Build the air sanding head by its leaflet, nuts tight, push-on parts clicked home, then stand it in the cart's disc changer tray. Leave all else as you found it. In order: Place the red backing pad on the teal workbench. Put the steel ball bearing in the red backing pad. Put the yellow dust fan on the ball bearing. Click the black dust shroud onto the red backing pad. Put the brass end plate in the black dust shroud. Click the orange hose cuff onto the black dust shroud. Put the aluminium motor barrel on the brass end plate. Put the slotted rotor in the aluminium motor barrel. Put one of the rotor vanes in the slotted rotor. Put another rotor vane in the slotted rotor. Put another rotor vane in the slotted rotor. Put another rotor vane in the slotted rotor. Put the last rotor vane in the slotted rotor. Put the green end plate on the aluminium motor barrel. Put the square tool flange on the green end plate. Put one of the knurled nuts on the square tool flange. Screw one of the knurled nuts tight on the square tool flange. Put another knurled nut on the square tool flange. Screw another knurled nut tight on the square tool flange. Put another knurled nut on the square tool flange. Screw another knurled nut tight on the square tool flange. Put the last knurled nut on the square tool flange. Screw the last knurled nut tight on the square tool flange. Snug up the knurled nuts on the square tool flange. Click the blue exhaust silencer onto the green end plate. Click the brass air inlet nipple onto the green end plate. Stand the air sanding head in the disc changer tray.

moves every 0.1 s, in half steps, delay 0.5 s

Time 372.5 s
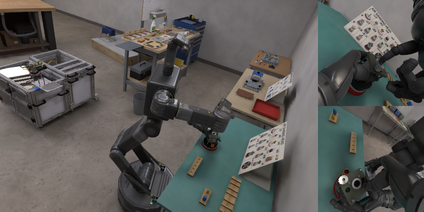C535 R615726516504600501419503441046t516507626i524567625m507568625r490540566l478539560e603662465 L627737513511509401401499488048t516480628i527413627m503421630r487382618l470391599e532733601

R502498499499386498500t501496501e495488455
R507496500501386497500
R509496503502384499500i502504501
R509496503502384499500
R509496499502386499500i503510503
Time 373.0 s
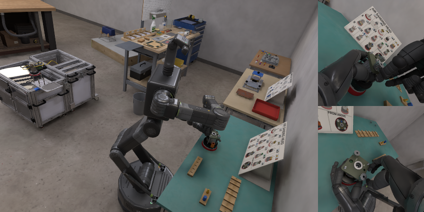C535 R614727517501600502512501401023t514530624i523568625m507568625r490540566l479539560e603662467 L627737513512509401401499488047t516479628i527413627m503422630r487382618l470391599e531733599

R508498502502384499500i504511503m500505502
R506500501503386501500i504512503m500507503
R504502502503384501500i504512502m501509503
R505502507503386501500i504513502m501512504e464446455
R506502508501394502500i504511501m501514504e481424496
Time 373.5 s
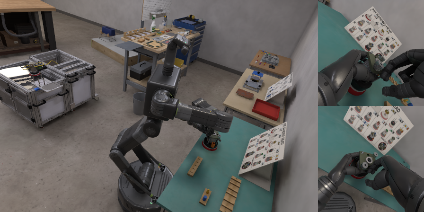C535 R613727516499600501592501461020t515527625i521560623m506563624r490540566l479539560e601653452 L627737514512508401401499487048t516479628i527412627m503421631r487382618l470391599e531734600

R507502507499408503500m501514504e497402546
R508502509501436502500m502517505e507420559
R508502512500470500500i499500500m502520506
R507504510498490501500i497494500m502523506
Ri497493499m503525506
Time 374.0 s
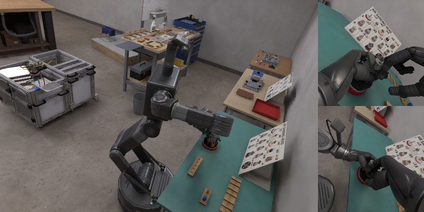C535 R612727515499600500580501560021t515526625i524565625m506560623r490540566l479539560e590640432 L627737514512509401401499488048t515479628i527412627m503420631r487382618l470391599e532733601

Rm503528506
Rt500502500i500496499m503519506
Rt500506500i500495500m501507504
Rt500506500m501504503
Rt500505500i500495500m501504503
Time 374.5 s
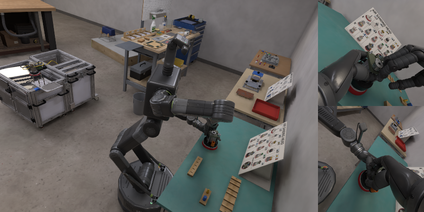C535 R613726515499600501546500589023t515526625i525572626m505557622r490540566l479539560e589627436 L627737515512508401401499487048t516480628i527413627m503421631r487382618l470391599e532733602

Rt500504499i500498500m500505502
R501502509497524502500t500501500i500498500m501509503e504530485
R503500508496558501500m501512504e504572463
R508498504496584501500i500499500m501514505e511586478
R511498505498598501500m501516505e524572510
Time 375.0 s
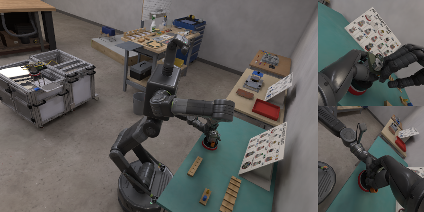C535 R613726515499600501545500589013t515531625i524564625m506554623r490540566l479539560e589626437 L627737514512508401401499488049t515480628i527413627m503420631r487382618l470391599e532733601

R506500505498606501500m501514504e537556543
R507502503498608501500m501513504e543546570
R509502499498608501500
R509504499498610501500i501507502m500508503
R508504497498610501500i501507502e533534587
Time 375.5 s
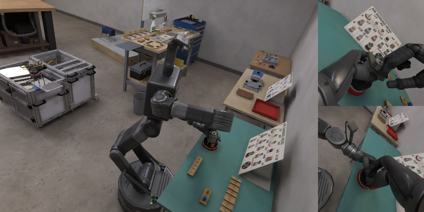C535 R614726516499600499573501569009t515533625i524561625m506554623r490540566l479539560e590638431 L627737514512509401401499488050t515481628i527413627m502419631r487382618l470391599e532733600

R503504498498608501500i501505501m500506503e525530582
R501504497498592501500e517518573
R499504498498554501500m500504503
R498504497m500502502
Ri500501501m500501501
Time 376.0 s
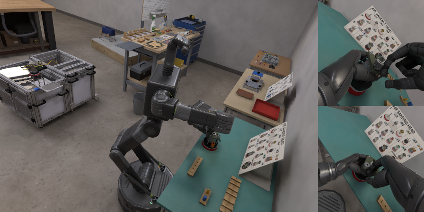C535 R615725517499600501598501481013t515533625i523558625m507563625r490540566l479539560e599650447 L627737514512509401401499488051t515482628i527413627m502419631r487382618l470391599e531734600

Rm500501501
R499504496501518502500m499500500e502496513
R501504497501558502500i500501500m500499499
R501504497501592502500m500498499e502566530
R499504498501606502500m500497499e501566529
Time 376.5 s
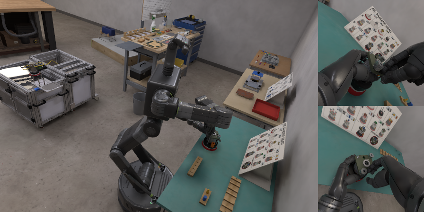C535 R615725517500600501570501428015t515533625i524562625m506564627r490540566l479539560e603654461 L627737514512509401401499488051t515482628i527413627m503419631r487382618l470391599e531733600

R497506495499590503500m500497499e501528526
R496504498498552501500
Ri500503501
hold
Rt501501500
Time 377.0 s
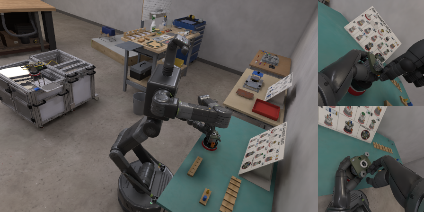C535 R616725517500600502540501408014t515533625i524560625m506563627r490540566l479539560e603658465 L627737514512509401401499488051t515482628i527413627m503419631r487382618l470391599e531733600

R496502498501518502500i500504502
R498504497501558502500e500506507
R498504497501592502500i500505501
R501504497500604500500i501506501
R502502496500594500500t505501500i501504501
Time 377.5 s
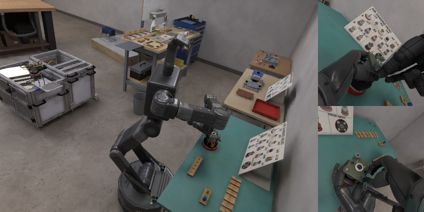C535 R616726517501600501500501400012t514533625i523559625m506560626r490540566l479539560e604662468 L627737514512509401401499488051t515482628i527413627m503419631r487382618l470391599e531734600

R505500494500556500500t509500500i500498499
Rt512498501i500497499
Rt514497501
R507502493t516496502
Rt517490502i500504500m500505500
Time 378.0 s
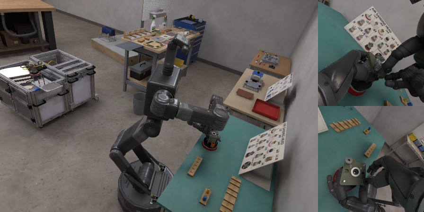C535 R615726517501600501449501414012t509535624i523562626m506560626r490540566l479539560e603665469 L627737514512509401401499488051t516482628i527413627m503419631r487382618l470391599e531734600

Rt519485502i500508500m500508500
Rt520483501
Rt520482501
Rt520482502
R514502493t520482502
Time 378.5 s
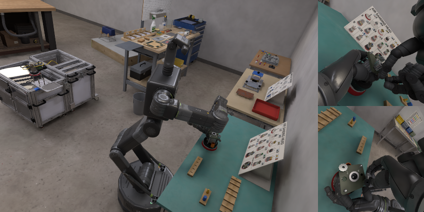C535 R614726517501600501432502427008t507537622i524560625m506560626r490540566l479539560e603667468 L627737514512509401401499488051t516482628i527413627m502419631r487382618l470391599e531734599

Rt520481502
Rt520481502
Rt520480502
Rt520480502
Rt520480502
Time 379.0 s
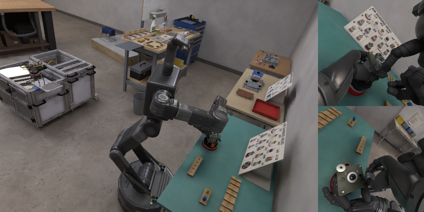C535 R614726517501600502432502427022t512532622i524568625m506568626r490540566l479539560e603667467 L627737514511509401401499488051t516481628i527412627m502419631r487382618l470391599e532734600

R514504495t520480502
R507504503498504501500t521480501
R503498508498502501500
R503482508498502501500t518481500e504484512
R508466504t514481500e505470511
R508456502e504462502
R509460499t511483500e503466501
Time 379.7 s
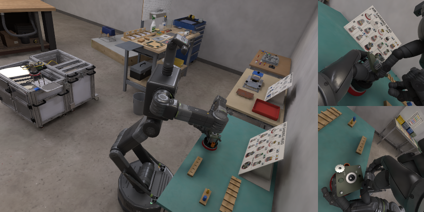C535 R613725517502600502433502426026t513527624i524568625m506568626r490540566l479539560e603667467 L627737514511509401401499489051t517481628i527411627m502419631r487382618l470391599e532734600

R508474497t510486500
Rt495505501
Rt486515500
Rt488515500
Rt492509499
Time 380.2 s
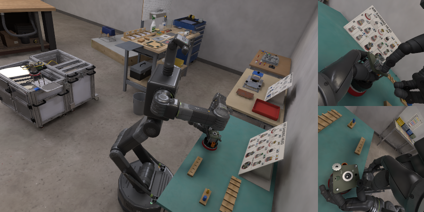C535 R612721519501600501434502425032t521522625i524568625m506568626r490540566l479539560e604662468 L627737514511509401401499489051t517481628i527412627m502419631r487382618l470391599e532734600

hold
R496498498t498502499 Lt501470495
R495498496
hold
hold
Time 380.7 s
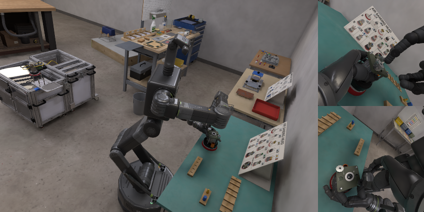C535 R613718519501600501432502426032t519521625i524568625m506568626r490540566l479539560e604659468 L627737513512509401401499488051t516481628i527413627m503419631r487382618l470391599e531733600

hold
hold
hold
hold
R499498498500486500500t500498500i500502500m500502499
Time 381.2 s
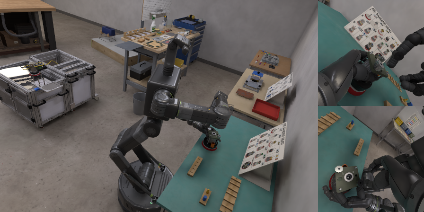C535 R613717519501600501432501426028t515525624i524568625m506568626r490540566l479539560e604659468 L627737513512509401401499488051t516482628i527413627m503419631r487382618l470391599e531733600

R502498499500472500500
R503496501500452500500m500502500e503476518
R503496501500436500500
R503498501500428500500
R503498501500424500500
R504496502500422500500
R506496501500422500500e499486488
R506498501500420500500e498496477
